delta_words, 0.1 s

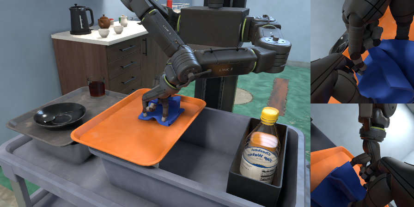R 26 346 732, -25 87 -41, -39 -48 -78, 34, tips 12 7 104, 12 72 105, 5 36 62, -8 33 56, -18 33 50. L -3 371 678, -3 100 -7, 88 0 -48, 34, tips 12 -8 105, 12 -73 106, 5 -37 61, -8 -34 54, -18 -33 49. Camera 1291, 0 43 90, 100 0 0

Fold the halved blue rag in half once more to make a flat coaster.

R right 3 down 1 away 3 tipaway 9 tipright 5 open 8t500494500i500506500m500500500r500500500l500500500 L down 1 tipaway 0 open 15t500511500i500491500m500500500r500500501l500500500
